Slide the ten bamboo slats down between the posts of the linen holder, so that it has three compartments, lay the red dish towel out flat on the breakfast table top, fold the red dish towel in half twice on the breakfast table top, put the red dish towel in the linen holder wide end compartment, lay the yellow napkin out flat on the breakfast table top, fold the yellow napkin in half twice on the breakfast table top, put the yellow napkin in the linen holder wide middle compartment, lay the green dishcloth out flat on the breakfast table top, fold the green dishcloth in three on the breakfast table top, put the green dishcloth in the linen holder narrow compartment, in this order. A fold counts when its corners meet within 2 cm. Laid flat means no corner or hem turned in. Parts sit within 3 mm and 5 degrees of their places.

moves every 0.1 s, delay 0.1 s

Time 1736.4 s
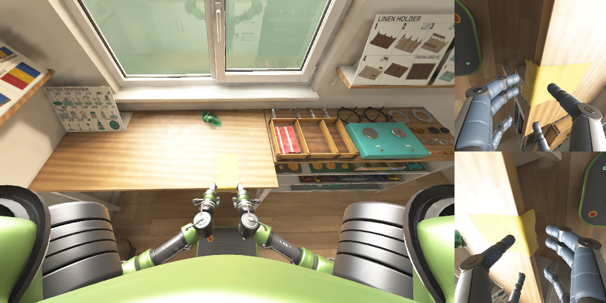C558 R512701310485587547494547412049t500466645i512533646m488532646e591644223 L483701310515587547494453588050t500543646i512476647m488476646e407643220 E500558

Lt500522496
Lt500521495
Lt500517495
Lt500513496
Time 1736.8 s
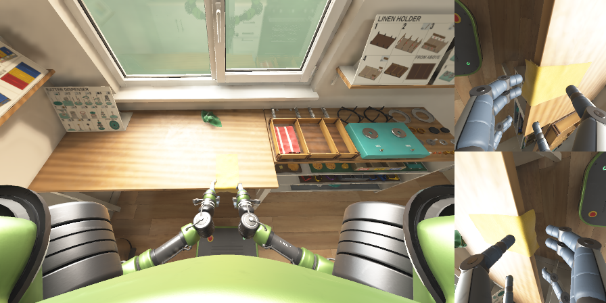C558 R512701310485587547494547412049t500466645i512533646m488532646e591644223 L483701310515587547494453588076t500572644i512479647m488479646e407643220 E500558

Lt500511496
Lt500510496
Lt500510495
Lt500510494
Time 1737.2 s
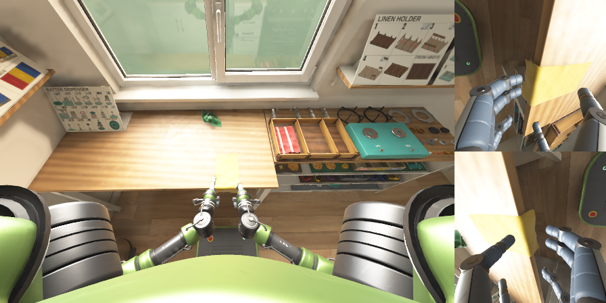C558 R512701310485587547494547412049t500466645i512533646m488532646e591644223 L483701310515587547494453588091t500587638i512479647m488479646e407643220 E500558

hold
hold
Rt500478500i500488500m500489500
Rt500482502
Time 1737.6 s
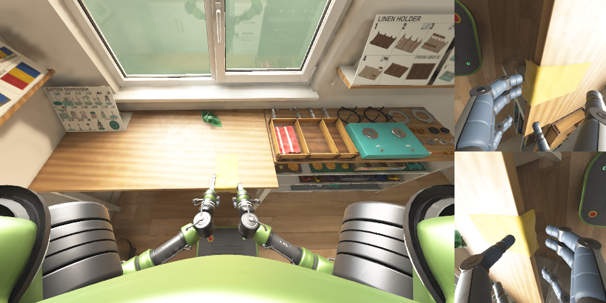C558 R512701310485587547494547412049t500466645i512533646m488532646e591644223 L483701310515587547494453588101t500596633i512479647m488479646e407643220 E500558

Rt500478500
Rt500478497
Rt500479496
Rt500482496
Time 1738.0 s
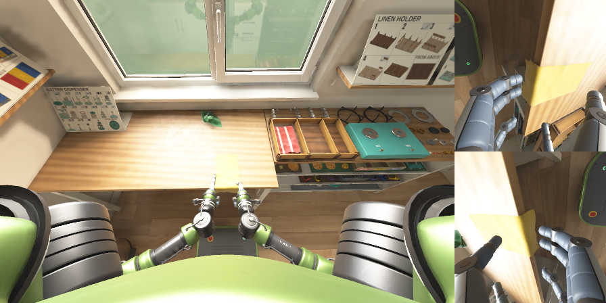C558 R512701310485587547494547412065t500440646i512522646m488522646e591644223 L483701310515587547494453588101t500597633i512479647m488479646e407643220 E500558

Rt500487497
Rt500488497
Rt500489496
Rt500489495
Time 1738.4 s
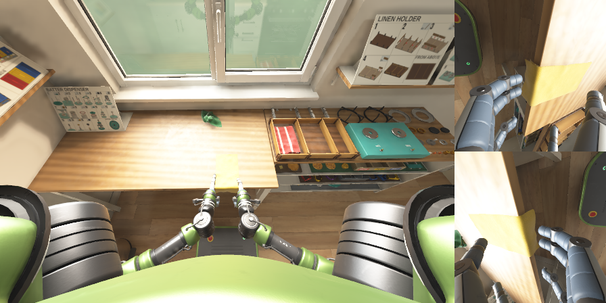C558 R512701310485587547494547412085t500419641i512521646m488521646e591644223 L483701310515587547494453588101t500597633i512479647m488479646e407643220 E500558

Rt500488493
Rt500490494
hold
hold
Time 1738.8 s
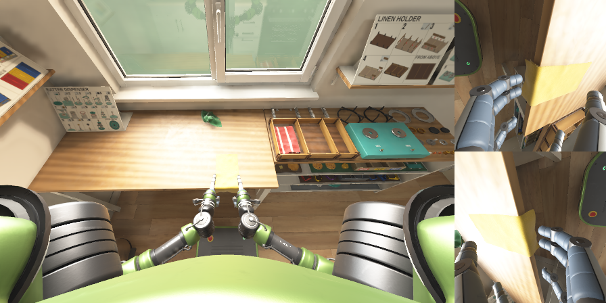C558 R512701310485587547494547412099t500405634i512521646m488521646e591644223 L483701310515587547494453588101t500597633i512479647m488479646e407643220 E500558

R499505500501500500500 L501505500501500500500
R499511501503500500500 L503511499503500500500
R497521502505501499500 L504520500505499501500
R496527502507501499500 L505527500507499501500
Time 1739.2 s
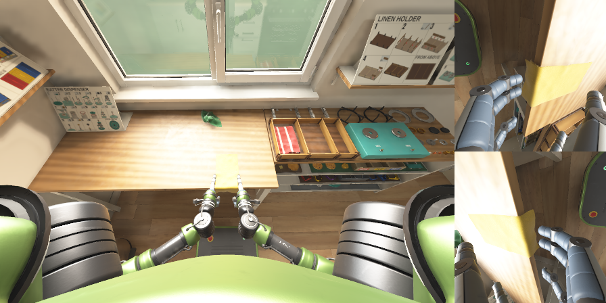C558 R512703310485587548494548412102t500403632i512521646m488521646e591644223 L483702310515587548494453588101t500597633i512479647m488479646e407643221 E500558

R496532501508501499500 L506531501508499501500
R497533501509501499500 L505532502509499501500
R497532501508501499500 L504532503508499500500
R498531502507501500500 L504531504508499500500
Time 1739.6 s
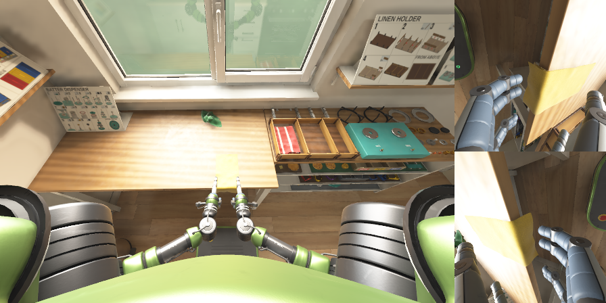C558 R511712310487583555494554416102t500403632i512521646m488521646e589646228 L485711310513583555493446584101t500597633i512479647m488479646e408645226 E500558

R499530504507501500500 L502530505507499500500
R500528506506501500500 L502528505506499500500
R501523507505501500500 L501523505505499500500
R501517506504500500500 L501517505504500500500
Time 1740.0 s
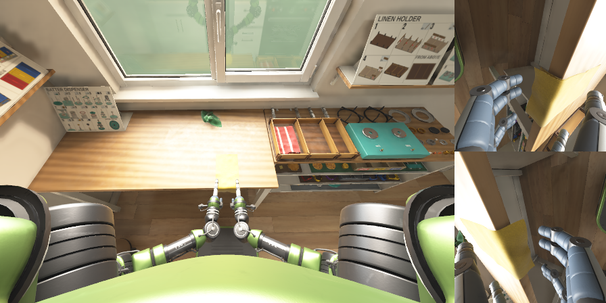C558 R510721312488578561493561421102t500403632i512521646m488521646e585648232 L486721312512578561492439579101t500597633i512479647m488479646e412648230 E500558

R501510504 L500510503
hold
hold
hold
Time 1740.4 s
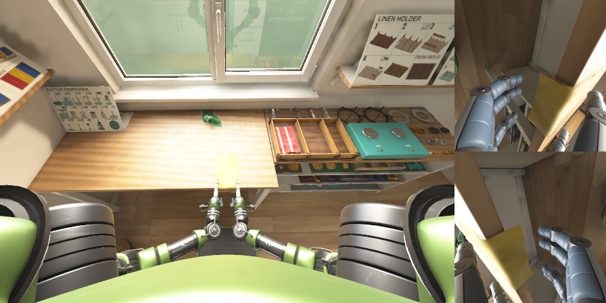C558 R511726314488576564493564423102t500403632i512521646m488521646e582649232 L486725313512576564492436577101t500597633i512479647m488479646e415649231 E500558

hold
R500500502 L500501504
R501501506 L499502508
R501501511 L499502513
R501502515 L499502516
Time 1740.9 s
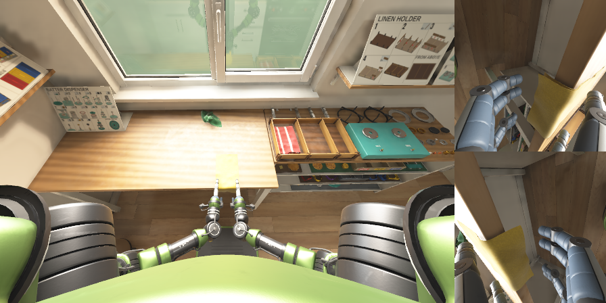C558 R511726315488576564493564423102t500403632i512521646m488521646e582649232 L486726315512576564492436577101t500597633i512479647m488479646e416649231 E500558

R500502517 L499500518
R500501518 L499500519
R500500519 L499499521
R501500520 L500499521
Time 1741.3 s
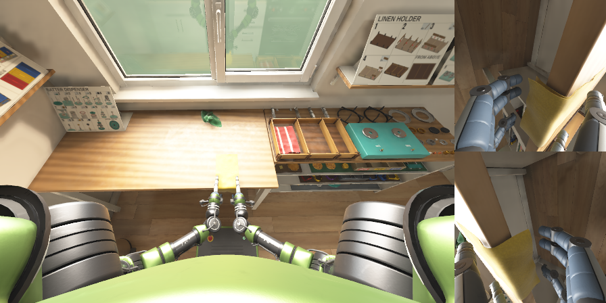C558 R511726320488576564493564423102t500403632i512521646m488521646e578650231 L486726321512576564492436577101t500597633i512479647m488479646e419650229 E500558

R501500519 L500499520
R500500518 L500500519
R500499514 L500500516
R499499511 L500500513
